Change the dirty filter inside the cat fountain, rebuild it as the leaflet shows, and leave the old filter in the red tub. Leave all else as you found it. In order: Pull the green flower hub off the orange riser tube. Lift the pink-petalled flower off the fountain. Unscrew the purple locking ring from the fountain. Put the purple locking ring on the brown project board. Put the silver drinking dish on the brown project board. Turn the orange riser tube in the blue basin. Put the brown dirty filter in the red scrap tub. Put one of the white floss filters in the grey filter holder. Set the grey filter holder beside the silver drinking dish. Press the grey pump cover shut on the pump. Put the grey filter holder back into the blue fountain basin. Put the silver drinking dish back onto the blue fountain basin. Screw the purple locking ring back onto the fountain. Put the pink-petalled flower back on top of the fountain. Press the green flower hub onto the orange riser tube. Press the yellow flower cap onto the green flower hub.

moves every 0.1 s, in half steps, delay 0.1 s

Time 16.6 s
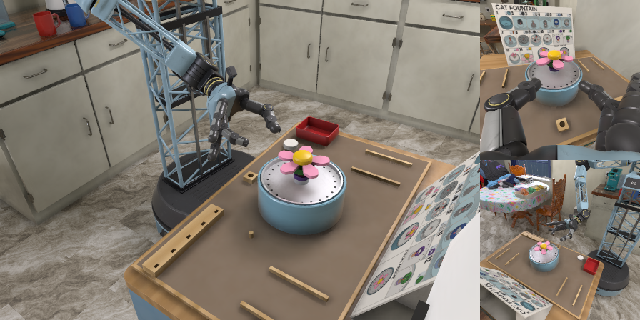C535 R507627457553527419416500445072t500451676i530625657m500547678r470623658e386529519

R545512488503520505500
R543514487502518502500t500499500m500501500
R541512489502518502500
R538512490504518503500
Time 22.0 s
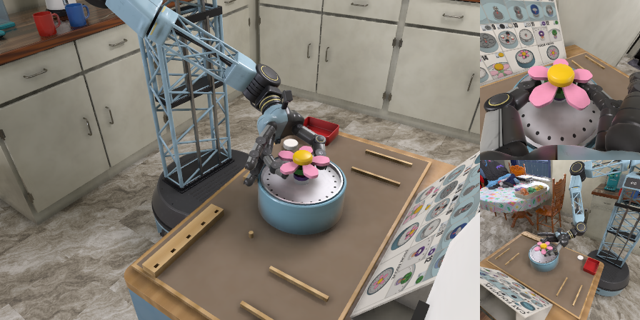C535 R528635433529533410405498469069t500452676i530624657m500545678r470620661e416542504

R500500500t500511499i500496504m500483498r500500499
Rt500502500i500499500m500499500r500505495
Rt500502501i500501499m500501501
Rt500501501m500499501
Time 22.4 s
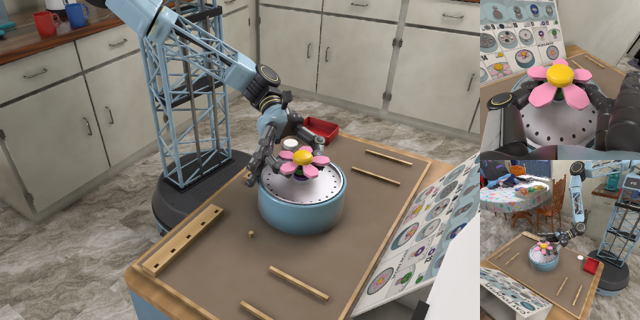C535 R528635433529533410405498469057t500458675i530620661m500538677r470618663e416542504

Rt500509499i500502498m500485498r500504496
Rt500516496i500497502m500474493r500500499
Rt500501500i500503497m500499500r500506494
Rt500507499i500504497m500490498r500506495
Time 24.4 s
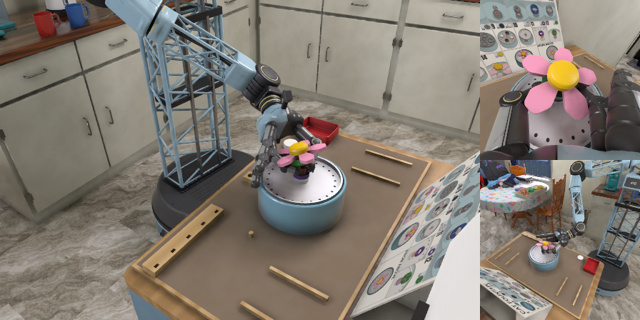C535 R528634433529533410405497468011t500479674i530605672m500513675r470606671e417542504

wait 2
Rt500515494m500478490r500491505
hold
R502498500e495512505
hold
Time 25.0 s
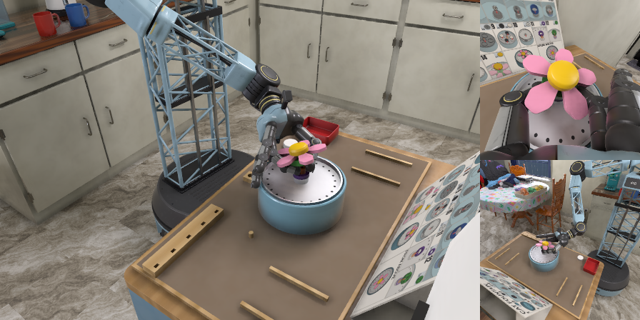C535 R528634433529533410405497468011t500479674i530605672m500513675r470605671e416542504

R502496500
R504494501
R504492501
R504492501
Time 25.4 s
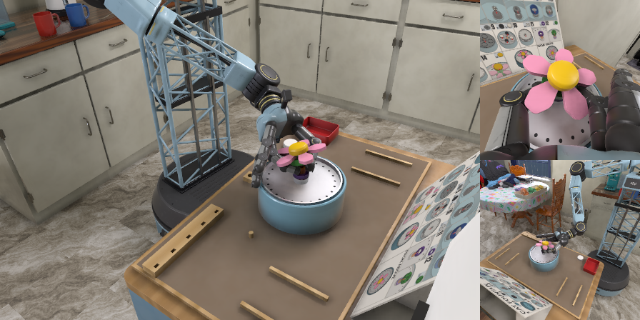C535 R528634433529533410405497469011t500479674i530605672m500513675r470604672e416542504

R504492501498500498500
R502502500
R502504500500500500500
hold
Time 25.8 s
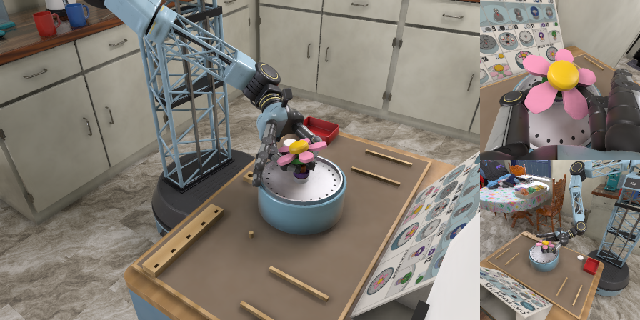C535 R528633433529532410405497469011t500479674i530605672m500513675r470603672e416542504

hold
hold
hold
R502502500501500496500
hold
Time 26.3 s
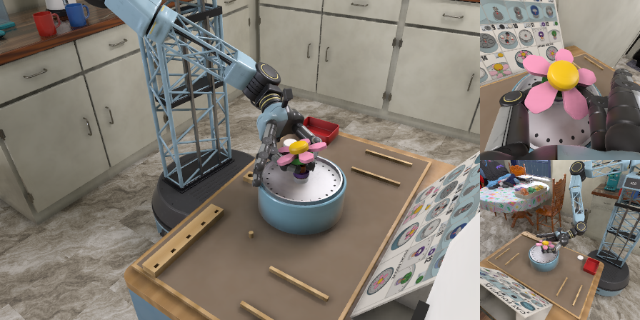C535 R528633433529533410405497469011t500479674i530605672m500513675r470603673e416542504

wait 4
R502504498
hold
R502506498
hold
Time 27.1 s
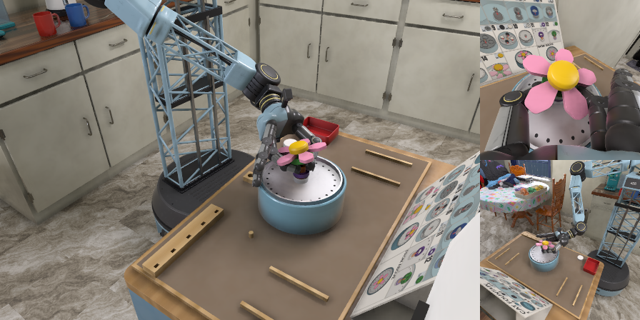C535 R528633433529532410405497469011t500479674i530605672m500513675r470603673e416542504

R503506496
R503508496
R503508496
R505506497501500496500
R505506497
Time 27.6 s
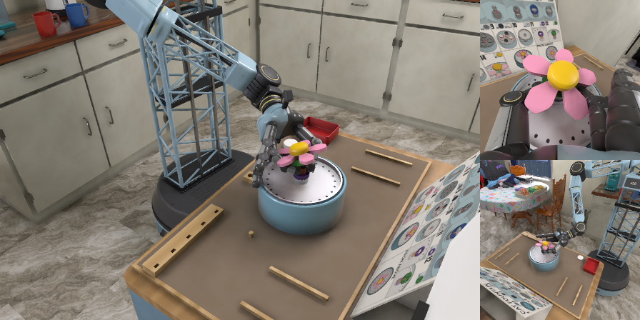C535 R528634432528533410405496469011t500479674i530605672m500513675r470604672e417542504

hold
R502506498
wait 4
Rt500513496m500480491
Rt500511497m500483493
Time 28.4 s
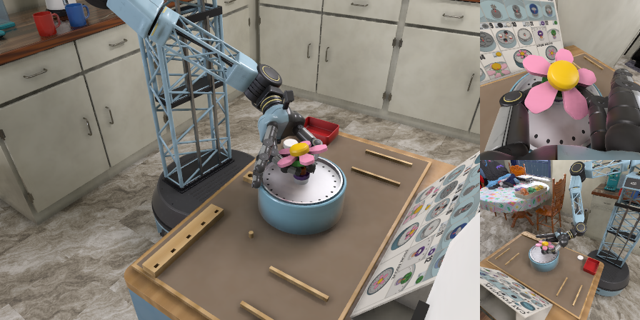C535 R528634432528533410405496469011t500479674i530605672m500513675r470604672e417543504

Rt500509497m500486494
Rt500508497m500488495
Rt500508498m500489496
Rt500507498m500490496
hold
Rt500506498m500491496
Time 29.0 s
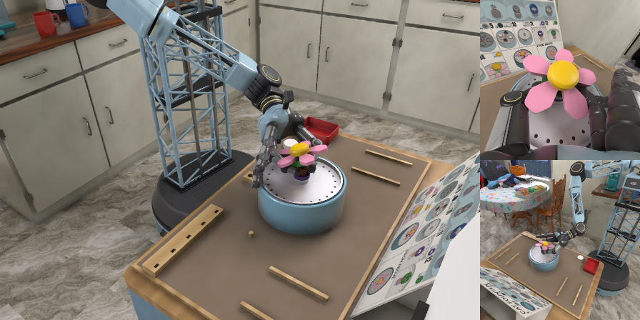C535 R528634432528533410405496469012t500479675i530605672m500514676r470604672e417543504

hold
hold
hold
Rm500491497
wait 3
Rt500504498m500493497
Rt500503499m500496498
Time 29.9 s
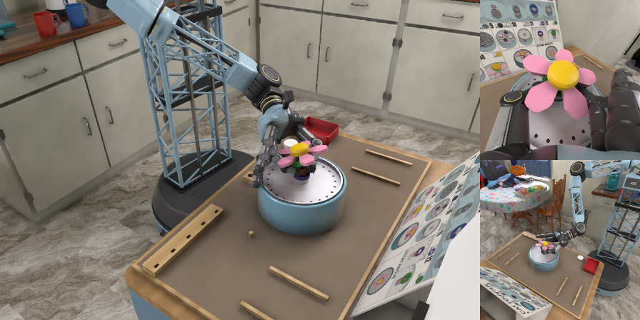C535 R528634432528533410405496469012t500478675i530605672m500514676r470604672e417543504

Rt500502500i500503498m500497499r500493504
Rt500501500i500505497m500498500r500495503
Ri500506496m500499500r500497501
Rt500501500i500507495m500499500r500499500
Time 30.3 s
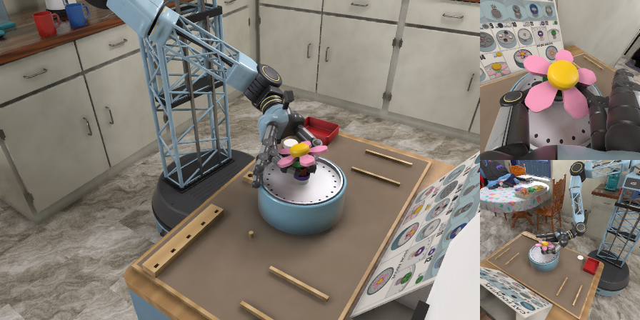C535 R528634432528533410405496469014t500478675i530608670m500515677r470605671e417543504

R502504498503500496500t500499500i500506495m500499500r500502499
R502502498504500499500i500505496r500503498
R502502498506500499500i500502498m500500499r500504498
R500500498506500501500t500501500i500499501m500499500r500504497
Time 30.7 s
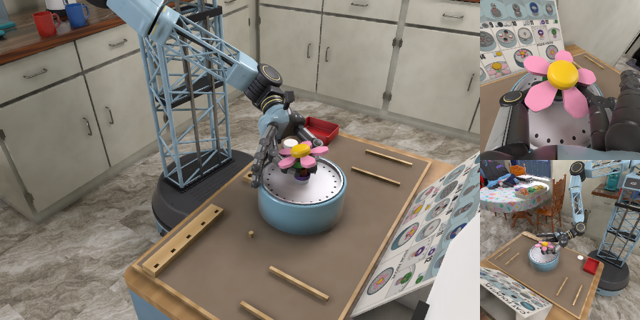C535 R529635432528535410405496469015t500477675i530614666m500515677r470609669e417542504

R500500498506500501500i500499501r500504497
R500498498506500503500i500500499r500503498
R500498500508500503500i500502498r500503498
R500500500507500505500i500502498r500503498
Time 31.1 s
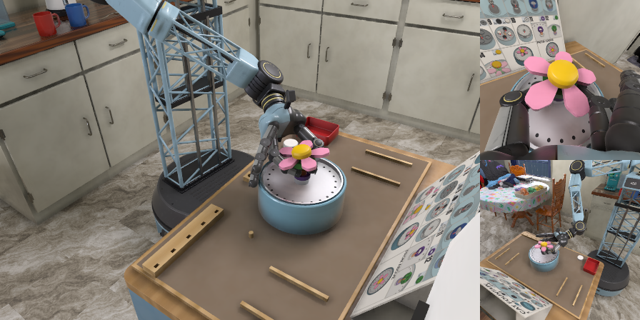C535 R529635432527539412405496469015t500477675i530613666m500515677r470613666e418538503

R500500500505500505500
R500500500505500505500
R500498498506500503500
R500498498506500503500
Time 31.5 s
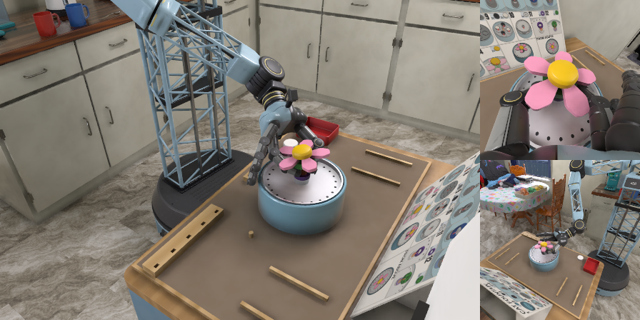C535 R529634432526543414405495469015t500477675i530615665m500515677r470615665e419535501

R500500500505500505500
R500500500505500505500
hold
Rt500502500m500499500
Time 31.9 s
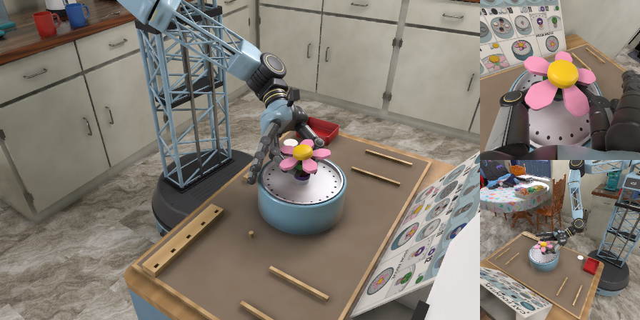C535 R529634432525546415405493468015t500477675i530615665m500515677r470615665e420533500

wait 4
Rt500501500m500499500
Rt500499500m500501500
hold
Rt500498500m500501500
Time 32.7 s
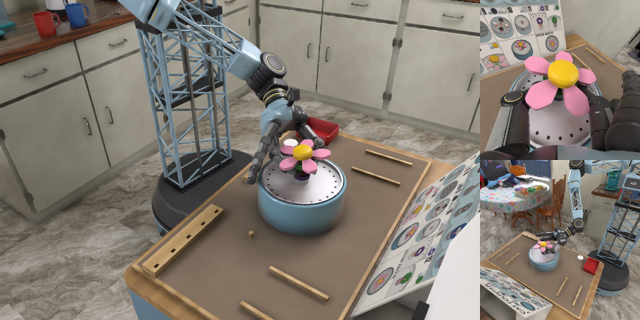C535 R529634432525546415405493468015t500478676i530615665m500516678r470615665e420533500

Rm500502500
hold
Rt500497500m500503500
Rt500497500m500503500
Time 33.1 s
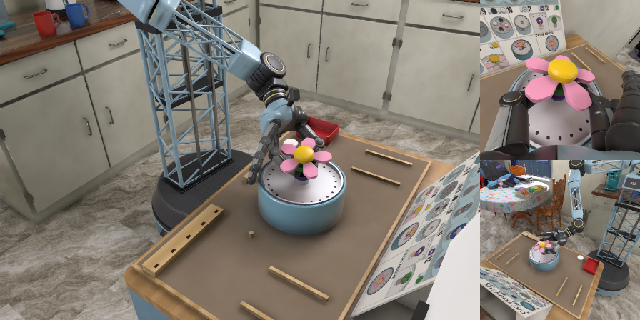C535 R529634432525546415405493468019t500476676i530615665m500518678r470615665e420533500

Rt500497500m500502500
Rt500497500
Rt500495500m500502500
hold
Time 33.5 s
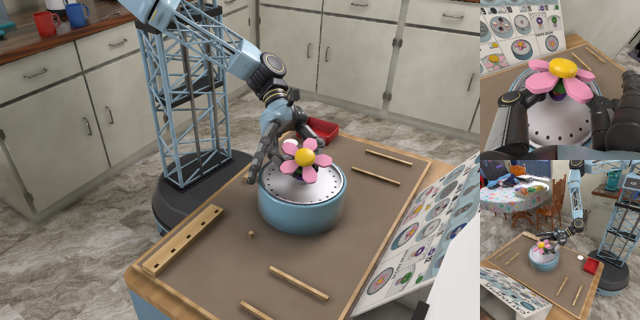C535 R529634432525546415405493468024t500474675i530615665m500520678r470615665e420532500

Rt500494500i500504497m500506500r500504497
Rt500497500i500507495r500507495
Rt500497500i500508494m500506500r500508494
Rt500499500i500506495m500503500r500506495
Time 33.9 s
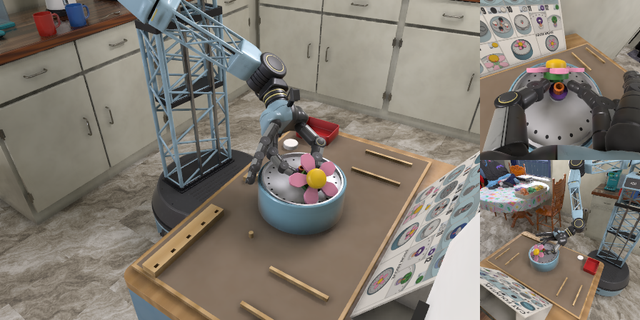C535 R529634432525546415405493468034t500469676i530620661m500526678r470620661e420533500

Ri500503497
Rt500501500i500502498r500502498
Rt500502500
hold
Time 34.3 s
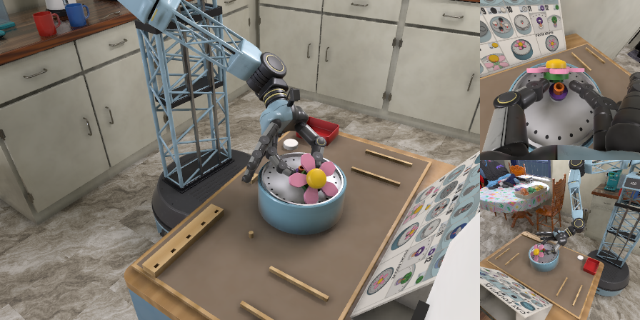C535 R529634432525546415405493468036t500468676i530624657m500528678r470624657e420532500

hold
hold
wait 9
R496496510
R495494519t500499500m500501500
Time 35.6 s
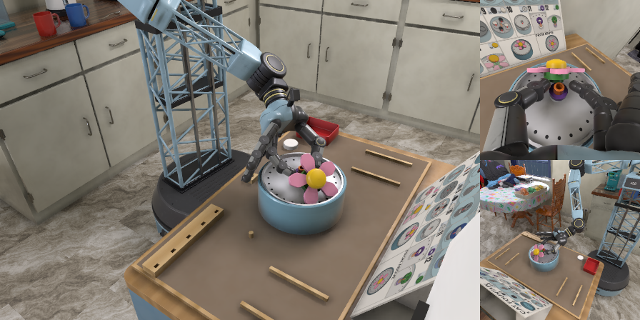C535 R529634432525546415405493468035t500469676i530624657m500528678r470624657e419532500

R493490527
R493490527m500502500
R493488527
R494488525t500499500
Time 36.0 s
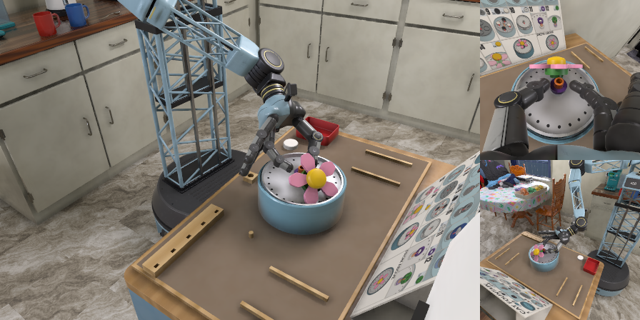C535 R527633437525546415405493468037t500469676i530624657m500529678r470624657e417531501

R494484521
R495482517502500500500t500498500m500502500e487488504
R498478510508500503500
R500474502513504506500t500498500m500502500
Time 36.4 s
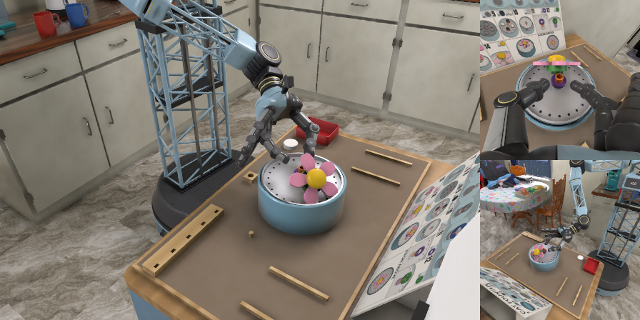C535 R526629441525547416405493468040t500468676i530624657m500530678r470624657e415528502

R503468496519504509500t500498500
R503466496521506510500t500498500m500502500
R503460496521506510500t500498500
R503462496523506510500t500498500m500502500
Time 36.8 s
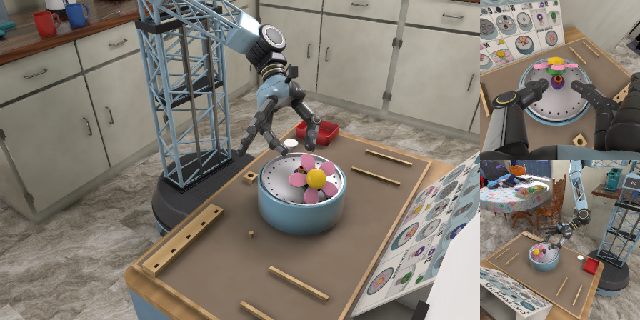C535 R526623441519558421405492471044t500466676i530624657m500532678r470624657e419514499

R503462494523504510500t500498500m500502500e522426492
R503466494523504510500t500498500
R503474492525506510500t500498500m500502500
R505484493525506510500t500498500
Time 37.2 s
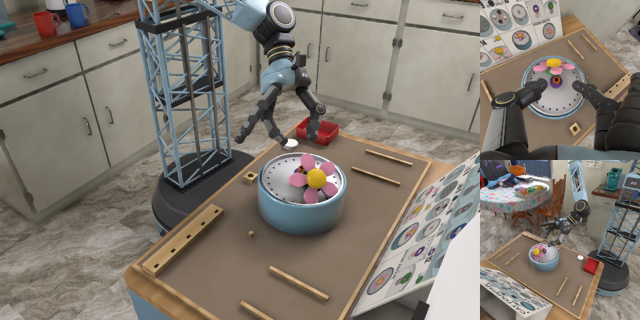C535 R526616440513571430404490472047t500464676i530624657m500534678r470624657e424500497

R506490489525506510500t500498500m500502500
R507492485523506510500t500498500
R506494479523506510500t500498500m500502500
R510496477525506510500t500498500e542478493
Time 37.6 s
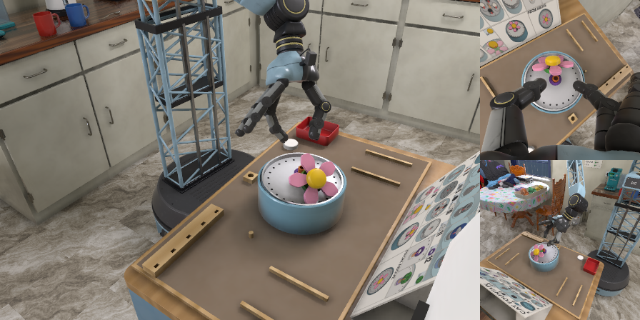C535 R527615438505581442404487475051t500462676i530624657m500536678r470624657e432492496

R511494473525506510500t500498500m500502500
R511494471523506510500
R511494470523506510500t500498500m500502500
R513496470523506510500
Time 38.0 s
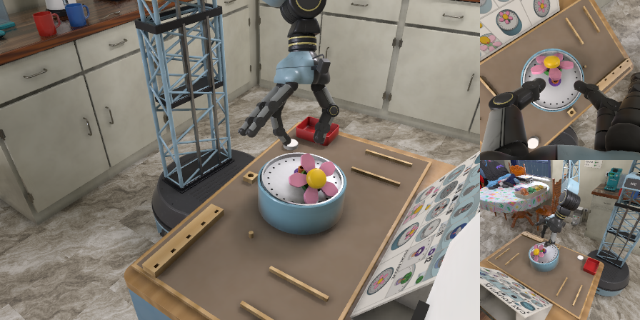C535 R529614433496590456404485477055t500460676i530624657m500538678r470624657e440490494

R515498470521504510500t500498500m500502500
R515498472521504508500t500498500
R514498476521504508500
R514500476519506509500m500501500
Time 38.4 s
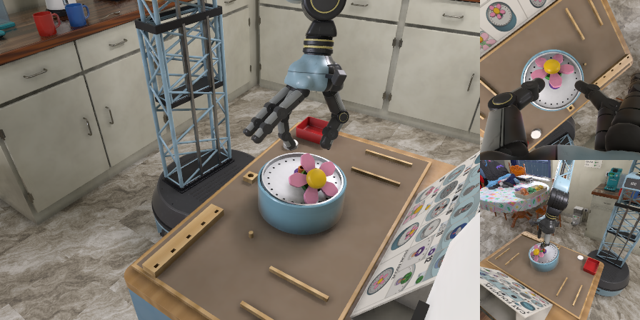C535 R532614427490595471404483477058t500458676i530624657m500540678r470624657e449493492

R514502478515504509500
R515508482513504506500
R513514484513504506500
R515520484511504506500
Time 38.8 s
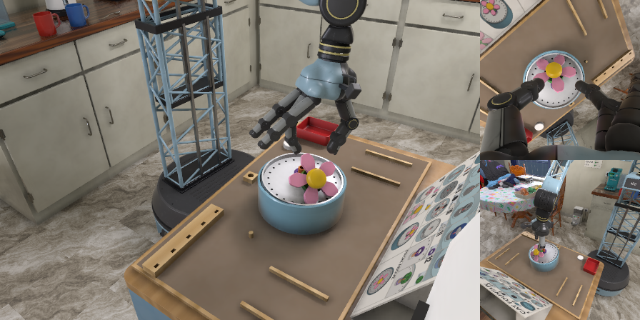C535 R535615423484597482404480478059t500458676i530624657m500540678r470624657e458499491

R515524486511502504500
R514526488510502504500
R510524488508502503500
R510522490508502503500
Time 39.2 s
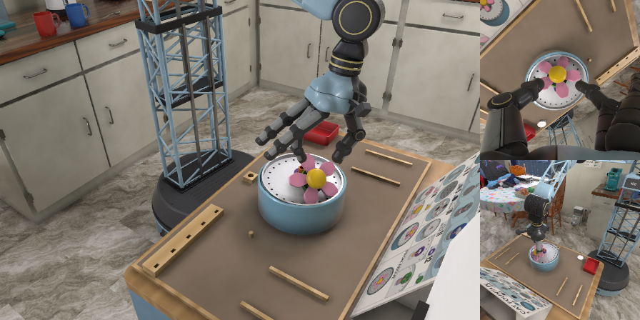C535 R537620421480598490405479478059t500458676i530624657m500540678r470624657e467506490

R505512493
hold
hold
hold
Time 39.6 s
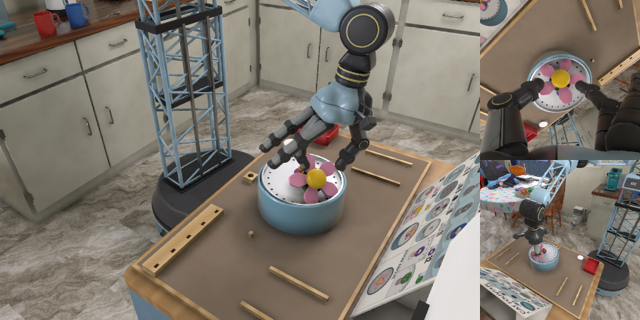C535 R538622420479598493405478478059t500458676i530624657m500540678r470624657e469508490

hold
R500502500
R500504500
R498508500
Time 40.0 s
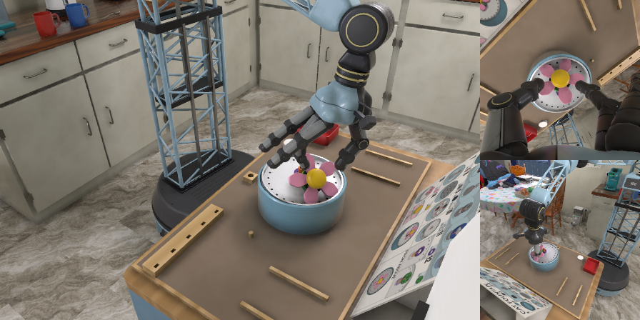C535 R538622420479598493405478478059t500458676i530624657m500540678r470624657e469509490

R498510500500498500500
R498512500
R498512500
R498512500
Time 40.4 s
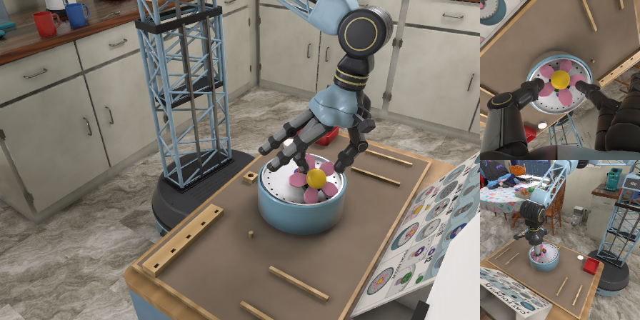C535 R538624419479598493405478478059t500458676i530624657m500540678r470624657e469510490

R496512501498498500500
R496512501
R496512499
R498512500
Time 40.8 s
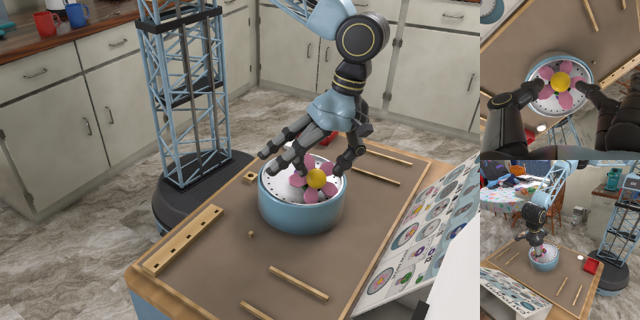C535 R537627419480598492405478477059t500458676i530624657m500540678r470624657e469511490

R500512500
R498510500500498500500
R498508500
R498508500
